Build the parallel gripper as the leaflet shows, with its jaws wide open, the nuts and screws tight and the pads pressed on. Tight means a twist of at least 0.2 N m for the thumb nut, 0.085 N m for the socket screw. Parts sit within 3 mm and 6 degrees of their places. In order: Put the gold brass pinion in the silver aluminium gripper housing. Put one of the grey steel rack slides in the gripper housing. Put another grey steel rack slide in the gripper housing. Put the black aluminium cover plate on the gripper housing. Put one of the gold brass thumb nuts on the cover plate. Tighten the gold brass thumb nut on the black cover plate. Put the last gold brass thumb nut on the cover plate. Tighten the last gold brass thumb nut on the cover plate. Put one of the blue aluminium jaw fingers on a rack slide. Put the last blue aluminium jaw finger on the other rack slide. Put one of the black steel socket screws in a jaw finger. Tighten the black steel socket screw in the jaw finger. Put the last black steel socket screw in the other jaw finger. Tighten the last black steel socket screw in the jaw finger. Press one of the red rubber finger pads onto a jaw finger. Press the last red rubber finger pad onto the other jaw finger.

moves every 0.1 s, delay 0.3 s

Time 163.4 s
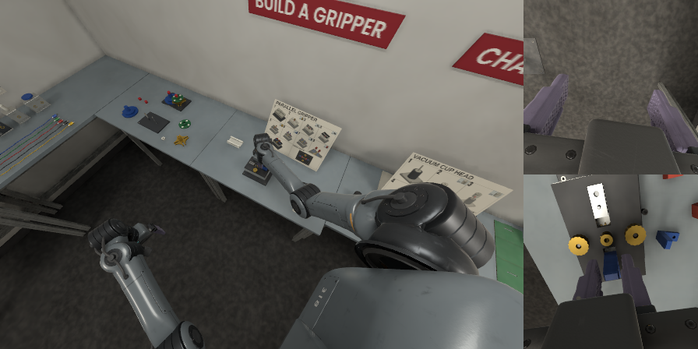C564 R500716373499600500550500586026e539642294 L389687267500600500564500577094e451638201

R500490500
hold
hold
hold
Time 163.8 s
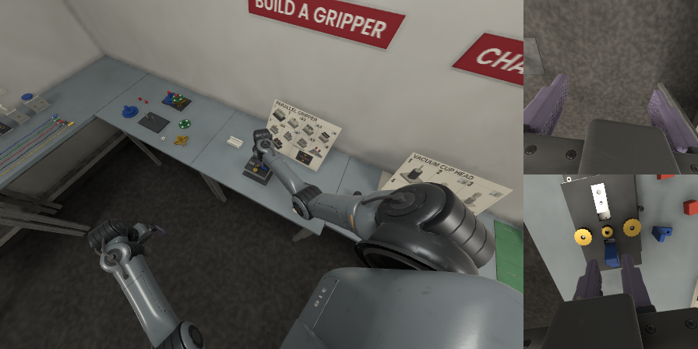C564 R500709374499600501550500586026e540643294 L389687267500600500564500577094e451638201

B498498503
B494493509
B489488517
B484483525
B480478532
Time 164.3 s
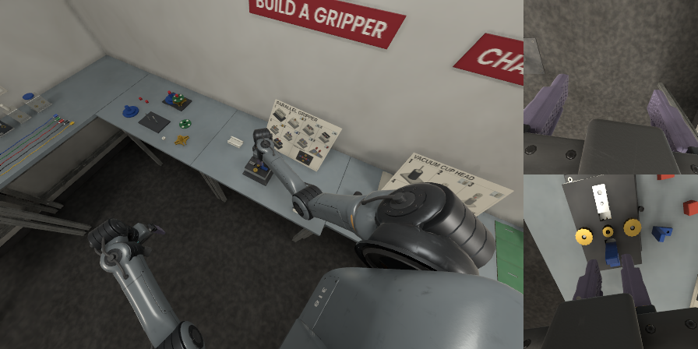C564 R500709373499600501549500587026e541643294 L390687266500600500563500577094e452638200

B476472538
B473468544
B469464549
B466460555
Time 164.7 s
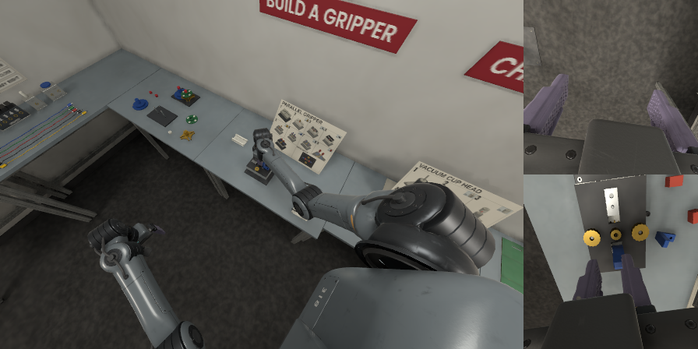C562 R499708378500600500546500589026e542642300 L393685267500600500560500580094e455637204

B464456560
B462453564
B459451567
B457448570
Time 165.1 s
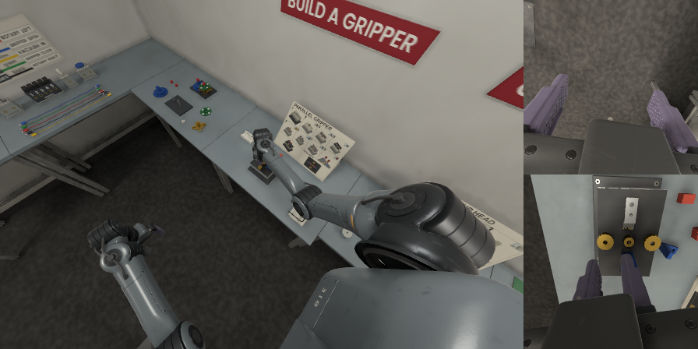C564 R495711373500600500543500590026e540644296 L393688258500600500558500582094e456640198

B456446573
R501499501500500500500 B456445574
B456445575
B456445575
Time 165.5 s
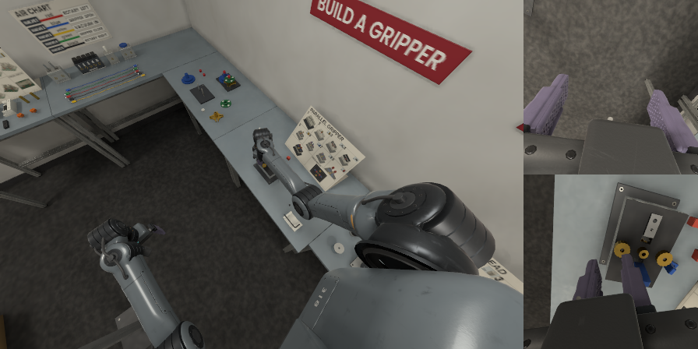C563 R499709374500600500544500590026e544642297 L395686261500600500559500581094e460638199

B456445574
B456446572
B457448570
B459451568
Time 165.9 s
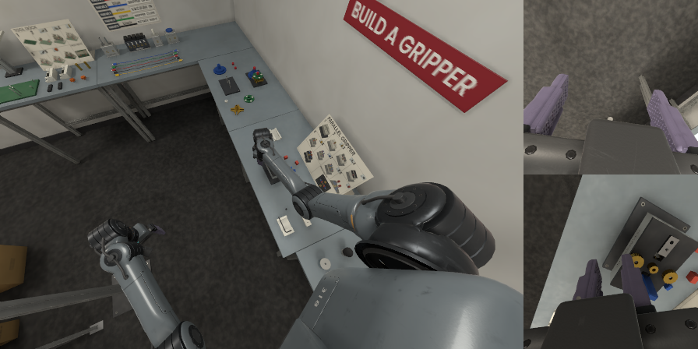C563 R500710376500600500544500590026e544643299 L397687262500600500558500581094e458639201

B461453565
B464456560
B466460555
B469464550
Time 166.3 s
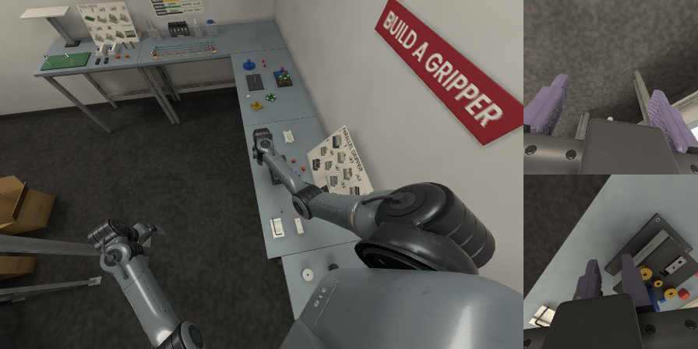C563 R500709377500600500545500589026e544642299 L395686265500600500560500580094e459638201

B473468544
B477473538
B480478532
B484483525
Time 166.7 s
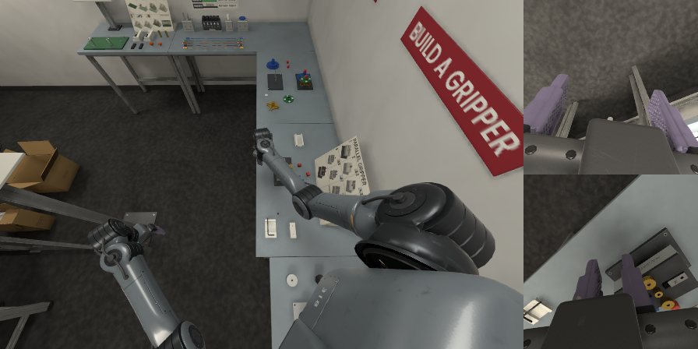C563 R502706374500600500545500589026e546640296 L397684262500600500560500580094e460635199

B489488517
B494493510
hold
R499500500
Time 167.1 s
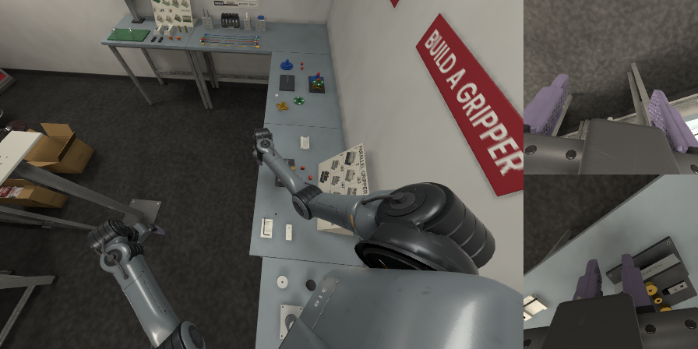C562 R500711377500600500547500588026e542645299 L392689267500600500561500579094e455640203

hold
hold
R512500497500499500510
R525500493
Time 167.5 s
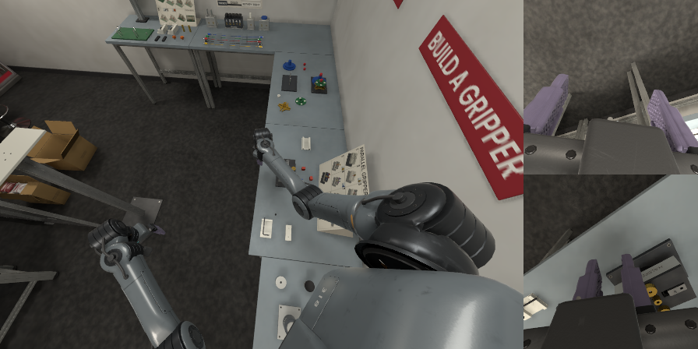C563 R496712379500600500549500587026e537645300 L386689272500600500563500578094e448641206

R539502490500498500500
R546502488500497500500
R551501486500497500500
R552502486500497500500
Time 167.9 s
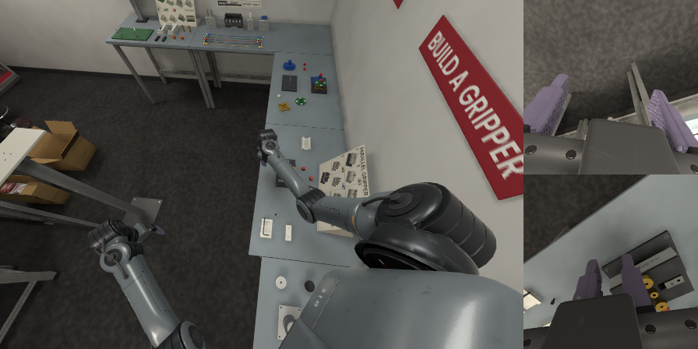C563 R506712377499600501548500588026e543649295 L386689272500600500563500578094e448641206

R552503486499496499500
R551506487499496499500
R548514488500497500500
R544524488500498500500
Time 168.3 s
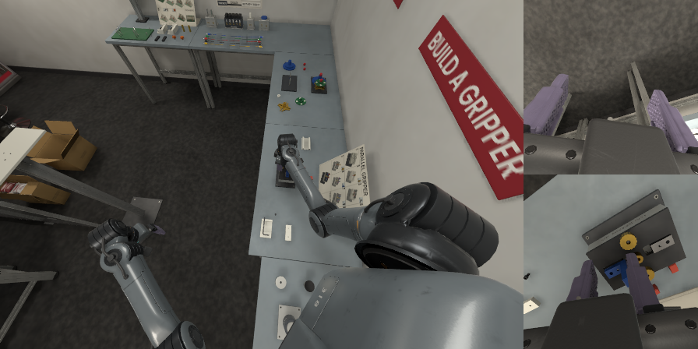C563 R529712371500600500543500590036e553653284 L386689272500600500563500578094e448641206

R538532490500498500500
R532536492500498500500
R522530494
R513521496
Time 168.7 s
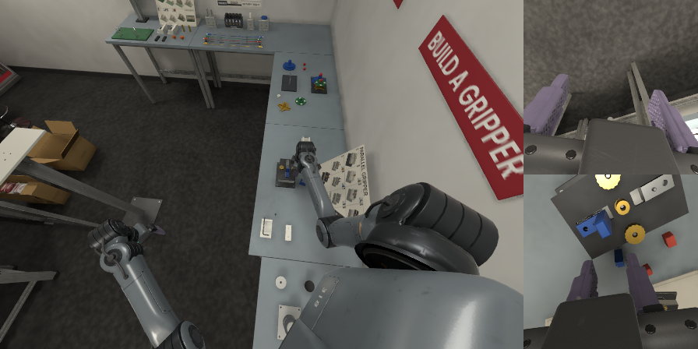C563 R548722366499600500539500592036e556654277 L386689272500600500563500578094e448641206

R506511499
hold
hold
hold
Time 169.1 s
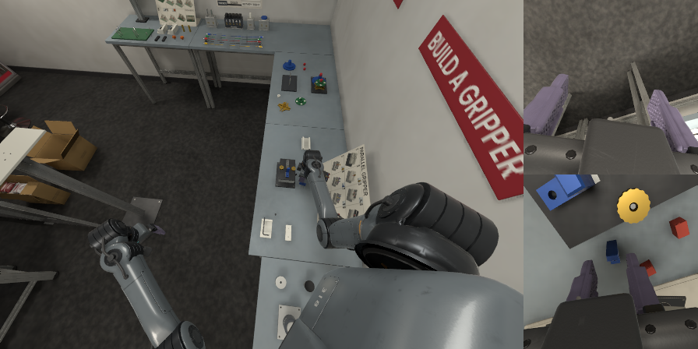C563 R555732364499600500538500592036e556654276 L386689272500600500563500578094e448641206

hold
R500507500
R500514501500501499500
R500517501
R500517501
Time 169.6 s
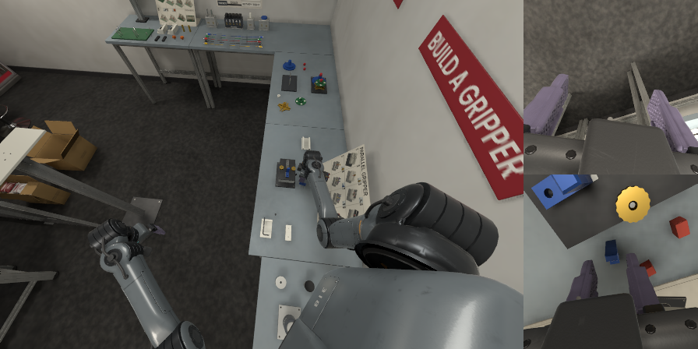C563 R555733364500600500538500592036e556654277 L386689272500600500563500578094e448641206

R500515500
R500511500
R500506500
hold
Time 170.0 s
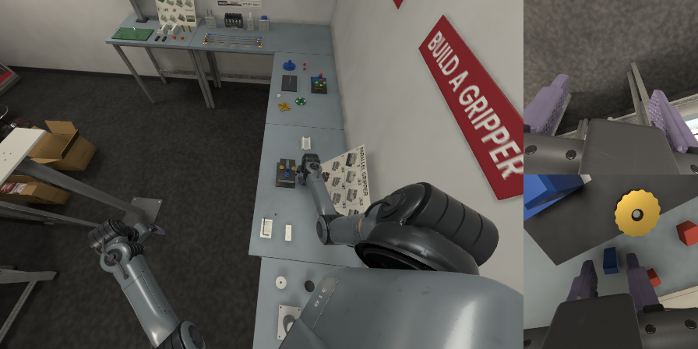C563 R555741364500600500539500592036e556654280 L386689272500600500563500578094e448641206

hold
R500500499500500500464
hold
R500500500
hold
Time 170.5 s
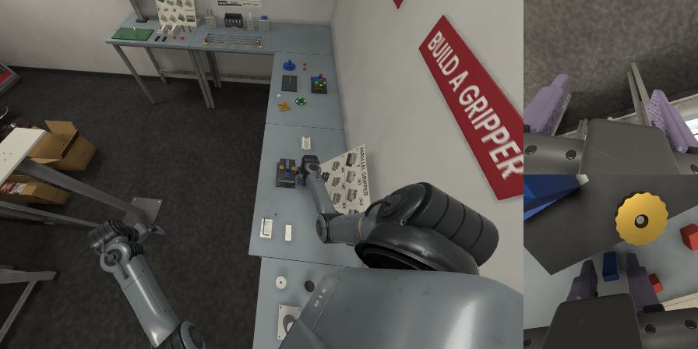C563 R555742364500600500539500592036e556654280 L386689272500600500563500578094e448641206

hold
hold
hold
hold
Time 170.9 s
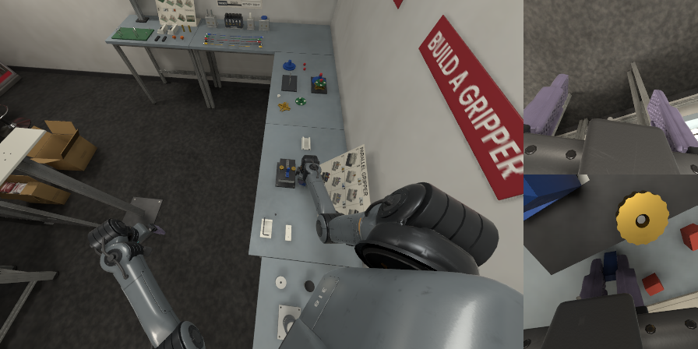C563 R555742364500600500539500592015e556654280 L386689272500600500563500578094e448641206

R498488501500495500500
R496475503500489500500
R491463508500478500500
R486455511500467500500
R484452513500460500500
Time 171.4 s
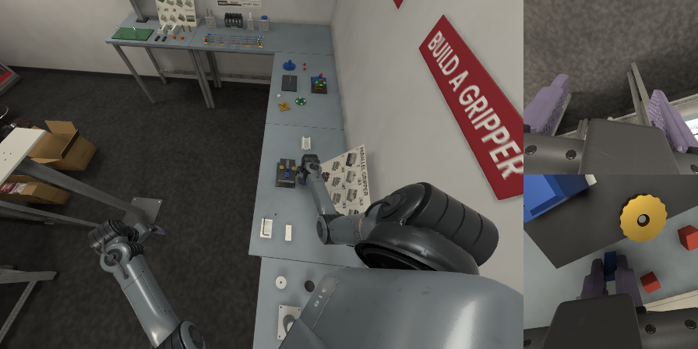C563 R555737365501600500531500595015e557654279 L386689272500600500563500578094e448641206

R483456513499457500500
R482469514499455500500
R482483515499454501500
R482493515499453501500
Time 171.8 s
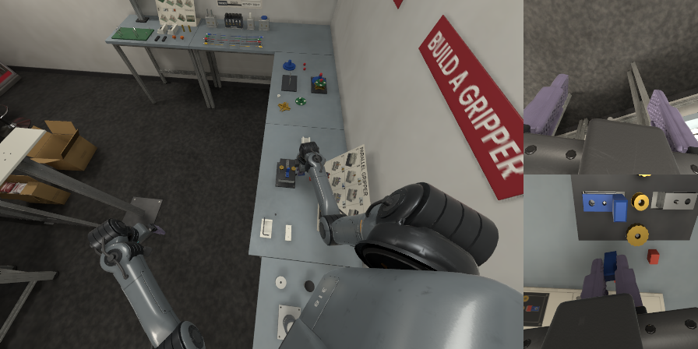C563 R548717370501600500475500597015e558654281 L386689272500600500563500578094e448641206

R481498515500453500500
R481501514501454500500e499494519
R483504513500458501500e499494518
R488510509500470501500
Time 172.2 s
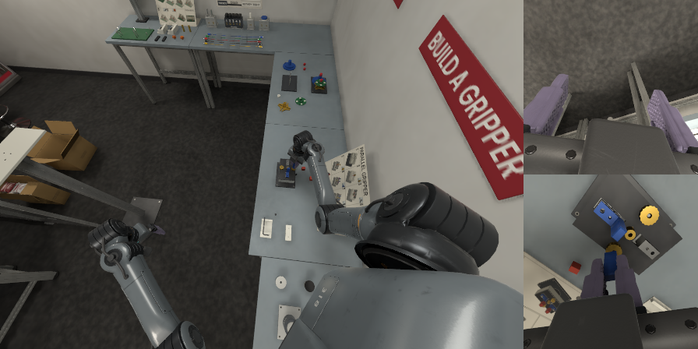C563 R539713377501600500413501549015e556652290 L386689272500600500563500578094e448641206

R493514506500482500500
R498510502500492500500
hold
hold
